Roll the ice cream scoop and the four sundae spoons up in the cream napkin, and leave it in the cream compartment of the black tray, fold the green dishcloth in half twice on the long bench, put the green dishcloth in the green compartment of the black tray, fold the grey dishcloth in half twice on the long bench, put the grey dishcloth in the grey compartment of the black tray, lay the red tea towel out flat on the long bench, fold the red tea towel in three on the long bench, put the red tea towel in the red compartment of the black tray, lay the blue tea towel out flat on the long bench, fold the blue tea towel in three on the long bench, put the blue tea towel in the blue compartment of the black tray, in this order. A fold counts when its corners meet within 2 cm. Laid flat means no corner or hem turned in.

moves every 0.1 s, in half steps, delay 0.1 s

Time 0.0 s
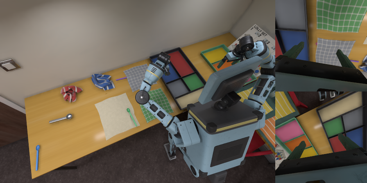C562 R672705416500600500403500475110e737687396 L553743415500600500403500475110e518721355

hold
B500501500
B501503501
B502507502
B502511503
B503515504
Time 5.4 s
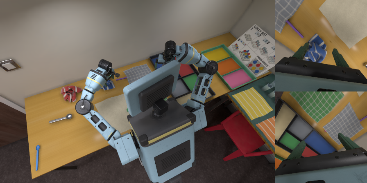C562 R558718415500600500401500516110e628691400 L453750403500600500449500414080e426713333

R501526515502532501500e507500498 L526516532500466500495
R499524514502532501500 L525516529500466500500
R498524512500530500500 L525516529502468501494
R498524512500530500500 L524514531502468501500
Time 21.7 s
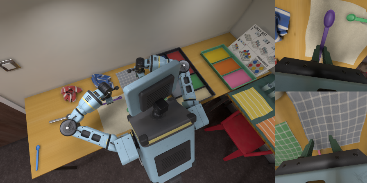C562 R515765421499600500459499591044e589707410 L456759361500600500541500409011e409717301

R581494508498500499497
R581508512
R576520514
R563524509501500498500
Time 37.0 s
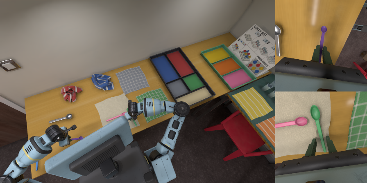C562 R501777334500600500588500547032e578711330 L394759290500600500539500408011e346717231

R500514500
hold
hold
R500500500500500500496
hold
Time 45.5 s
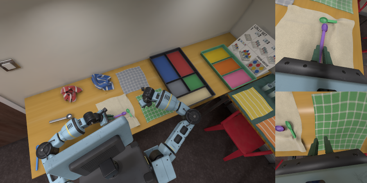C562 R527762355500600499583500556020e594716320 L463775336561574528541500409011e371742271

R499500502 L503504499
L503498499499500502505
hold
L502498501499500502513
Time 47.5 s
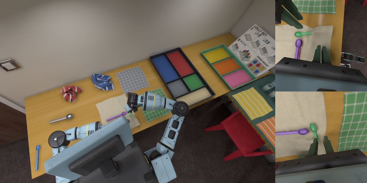C562 R500768346501600500585499553022e576712331 L493771319538585537531526409000e394724285

R472522489 L518536498
R487512495 L506522502
hold
hold
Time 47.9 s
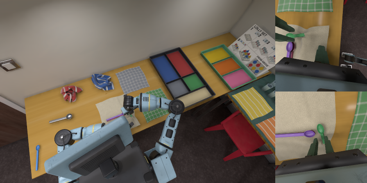C562 R494772344501600500585499553022e570712334 L497778319537585538530528409000e400727287

hold
hold
L500504500
L500506500
L500506500
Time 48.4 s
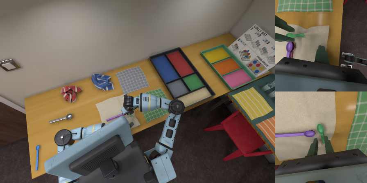C562 R494772344501600500585499553022e570712334 L497778319537585538530528409000e400728287

L500504500
L500506500
hold
hold
R501516503
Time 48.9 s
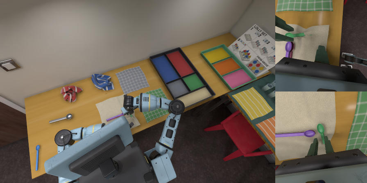C562 R494772344501600500585499553022e570712334 L497778319537585538530528409000e400728287

R503528503 L500508500
R503522503 L500506500
R501508503
hold
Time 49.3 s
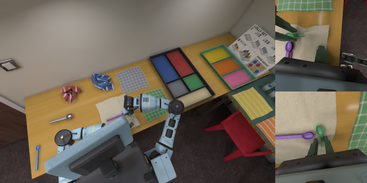C562 R495776345501600500585499553022e570714334 L497778319537584538530528409000e400728287

hold
R500502500
R500504500
R500506500
R502508501
R501508503
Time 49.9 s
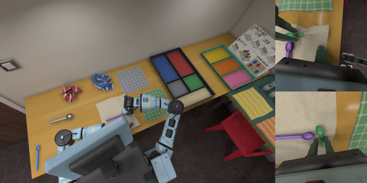C562 R495777345501600500585499553022e570714334 L497778319537584538530528409000e400728287

R499506502
R500506500
R500508500
R500508500
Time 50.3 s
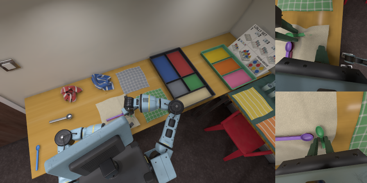C562 R495778345501600500585499553022e570715334 L497778319537584538530528409000e400728287

hold
hold
hold
hold
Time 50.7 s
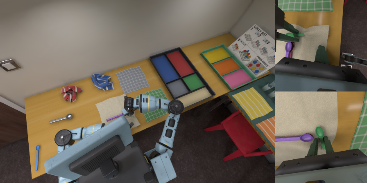C562 R495779345501600500585499553022e570715334 L497778319537584538530528409000e400728287

hold
R500500500499500502492
hold
R502500501500500500492
R500500500500500500494
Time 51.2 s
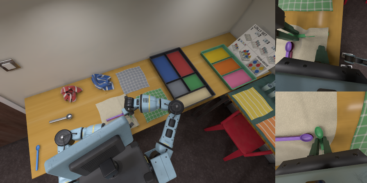C562 R495779345500600500585500553014e571715334 L497778319537584538530528409000e400728287

hold
R500500500500500500494
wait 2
R498500506
R493500512
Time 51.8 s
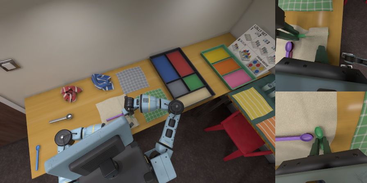C562 R495779345500600500585500553013e571715334 L497778319537584538530528409000e400728287

R490498513
R490498513
R492498514
R493498512
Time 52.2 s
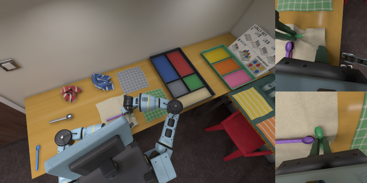C562 R493779347500600500585500553013e569715335 L497778319537584538530528409000e400728287

R493496512
R493496512
R495498509
hold
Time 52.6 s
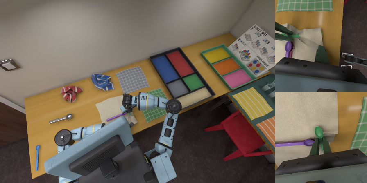C562 R492778350500600500585500553013e567715336 L497778319537584538530528409000e400728287

hold
hold
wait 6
R498500506
R496498509
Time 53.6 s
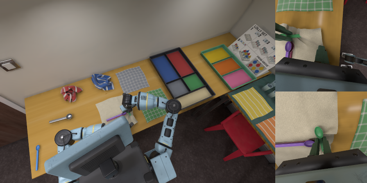C562 R491778350500600500585500553013e567715336 L497778319537584538530528409000e400728287

R494498510
R495498509
R495498509
R495498509
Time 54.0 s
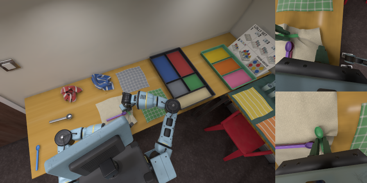C562 R490778352500600500585500553013e565715336 L497778319537584539530528409000e400728287

R495498509e491492501
R494498510
R494496510
R496498511
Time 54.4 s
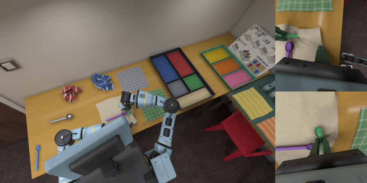C562 R489777354500600500585500553013e564714336 L497778319537584539530528409000e400728287

R496498511
R495496509
R495496509
R496498511
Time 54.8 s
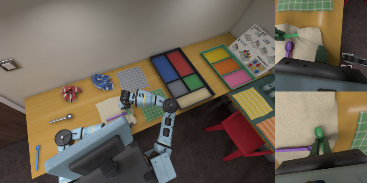C562 R488776356500600500585500553013e562714337 L497778319537584539530528409000e400728287

R496498511
R496498509
R498498506
hold
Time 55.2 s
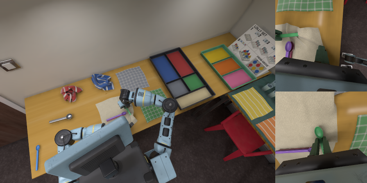C562 R487776358500600500585500553013e561714337 L497778319537584539530528409000e400728287

hold
hold
hold
hold
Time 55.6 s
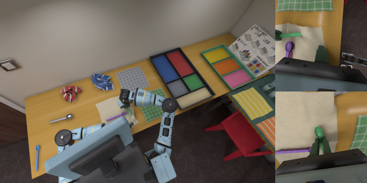C562 R487776358500600500585500553013e561714337 L497778319537584539530528409000e400728287

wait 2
R499498504
R495498507
R492498510
R492498510
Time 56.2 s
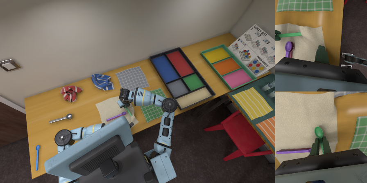C562 R486775359500600500584500554012e560714337 L497778319537584539530528409000e400728287

R494498510
R495498509
R495496509
R495498509
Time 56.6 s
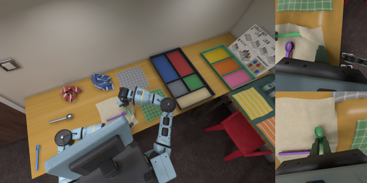C562 R485775361500600500585500553012e558714338 L497778319537584538530528409000e400728287

R495498509
R495498509
R495498509
R494498510
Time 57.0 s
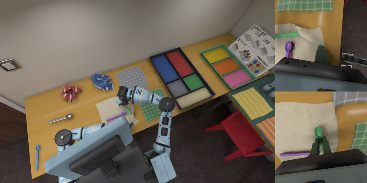C562 R484774363500600500585500553012e556714338 L497778319537584539530528409000e400728287

R494498510
R494500510
R496500511
R496500511
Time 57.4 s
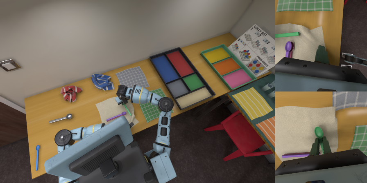C562 R482774365500600500584500553012e554714338 L497778319537584539530528409000e400728287

R495498509
R495498509
R495498509
R494498510
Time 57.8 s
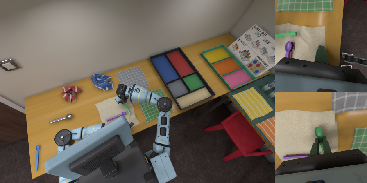C562 R481774367500600500585500553012e553714339 L497778319537584539530528409000e400728287

R494496510
R494496510
R494498510
R495498509
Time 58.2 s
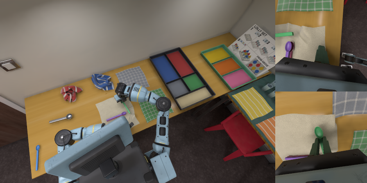C562 R480773370500600500585500553012e551714339 L497778319537584539530528409000e400728287

R495498509
R495498509
R498498506
hold
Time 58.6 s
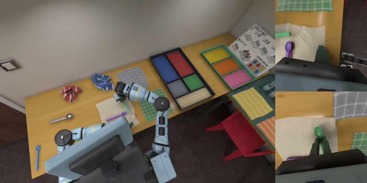C562 R479773371500600500585500553012e549714339 L497778319537584538530528409000e400728287

hold
hold
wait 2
R500490500 L497486497
R501478498 L491466496499500502506
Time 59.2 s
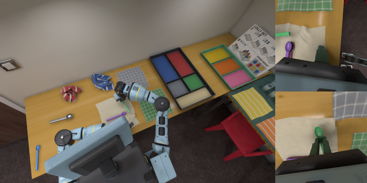C562 R479772371500600500585500553012e549714339 L497778319537585538530528409000e400728287

R501472496500494500500 L472448494497500503500
R501474492500490500500 L451446487493500506509
R502482490500484500500 L428460487489498511500
R501490492500480500500e506488496 L415478486485496511506
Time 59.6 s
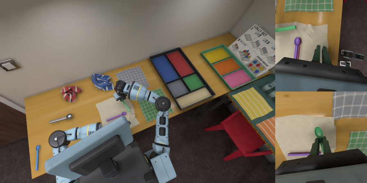C562 R479767370500600500582500558012e549712339 L489768317534587536529526408008e395722285

R503494493500478500500 L407486485484496513500
R502496490500476500500 L406488483484498513505
R502496490500476500500 L408488482484498513500e447480465
R504498489500478500500 L408490482483498515505
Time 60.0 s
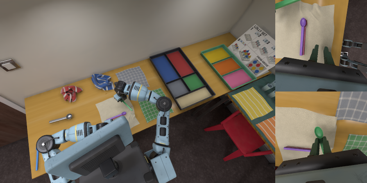C562 R480765368500600500570500571012e551711338 L469765313525593526530518406019e383719278

R504498489500478500500 L407490485485496516500
R504498489500478500500 L408488488486496514506
R502498490498478499500 L406488487484496513500
R502498490500478500500 L407490485483498515505
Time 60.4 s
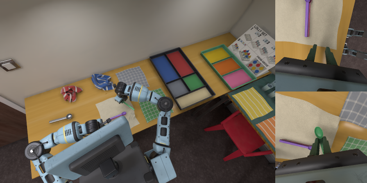C562 R480765366500600500557500582012e552711338 L449762310515598516530511405030e372716270

R500498489500478500500 L407490485483498515500
R500496489500476500500 L407490485483496515505e466490461
R501498487501476498500 L405490491486496514500e468486460
R499500485501476498500 L405492495487498512500
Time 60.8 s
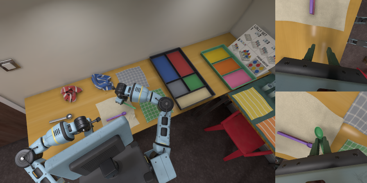C562 R480764364500600500542500591012e553711338 L428760306504600504532503405040e364714262

R490500475500472500500 L407496507493498508500
R481504465498470499500 L411504519
R474506458500470500500 L417508530
R471508459500470500500 L422512536499500502505
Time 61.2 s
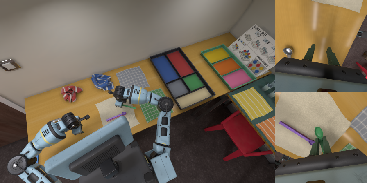C562 R478765358500600500522499598012e553711338 L409759309500600500533500406040e357715254

R472508461500468500500 L420510540
R472508461498468499500 L418506541
R470506461500470500500 L414508539
R468506460499470502500e476498501 L414512539
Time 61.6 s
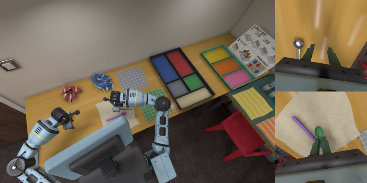C562 R472766349501600500498500600012e548712339 L391761317499600499533499406045e355718251

R468506460499468502500e472494500 L417512536
R471506459500468500500 L420512535e502500505
R473506459500470500500 L420514535
R475506460500470500500 L421512538
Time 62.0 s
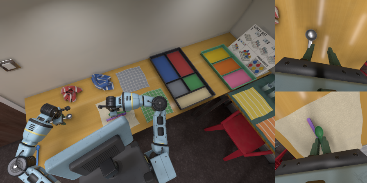C562 R465768340500600501475499597012e543711339 L372764325500600499533499406045e355720251

R478506468500476500500 L436512531
R483504478498484499500 L455506521
R492502488498492499500 L479502511
R500500496500496500500 L494500504
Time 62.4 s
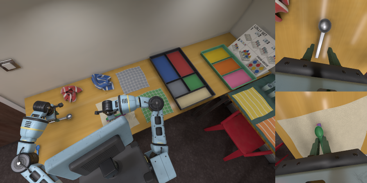C562 R461769334500600500460500592012e538711339 L360766331500600499533499406045e357721255

hold
R500500500
L500502500
R499502502 L498508499
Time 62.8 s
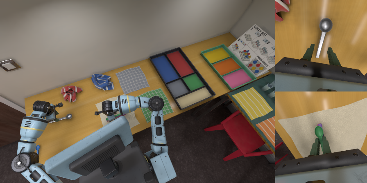C562 R461769333500600500459500591012e538711339 L360766331499600499533500406045e357721255

R500504504 L498518499
R500508504 L497530501
R500510504 L497538501
R500510504 L498542499501500498500
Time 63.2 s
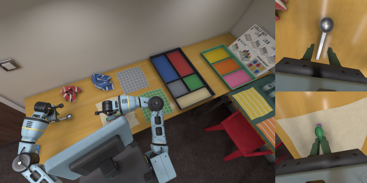C562 R461770334500600500459500591012e538712339 L359771331499600499533500406045e357722255

R500510504500502500500 L496544499
R499508504 L496534500
R499506504 L498524499
L500510500
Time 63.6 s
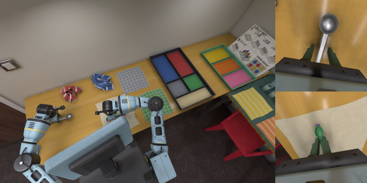C562 R460772335500600500460500592012e537713339 L359779331500600500533500406045e356727254

hold
hold
R502502501
R502504501
R502506501
